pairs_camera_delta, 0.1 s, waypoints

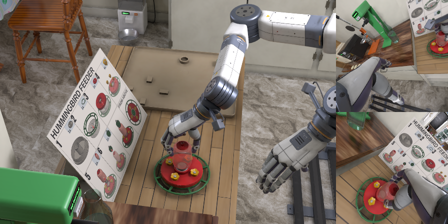R 41 111 1365, 1 77 64, -100 4 -3, 50, tips 15 12 124, 24 78 125, 6 78 125, -10 43 56, -22 41 51. L 269 146 1087, 0 75 66, 94 -23 26, 96, tips 15 12 123, 21 -106 124, 4 -106 125, -13 -107 122, -28 -104 102. Base. Camera 1099, 0 -75 -66

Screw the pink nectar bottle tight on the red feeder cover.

R: position x=-1 y=+2 z=+5 rotation rx=+0.7 ry=+18.6 rz=+16.0 grip=-15 thumb thumb_x=+2 thumb_y=+26 thumb_z=-4 index index_x=-1 index_y=-12 index_z=-1 middle middle_x=+0 middle_y=-12 middle_z=-3 ring ring_x=+0 ring_y=+0 ring_z=+0 little little_x=+1 little_y=-2 little_z=+1 | L: position x=-1 y=+0 z=+1 rotation rx=+0.0 ry=+0.1 rz=-0.1 | base forward=+0 left=+0 turn_left=+0.0
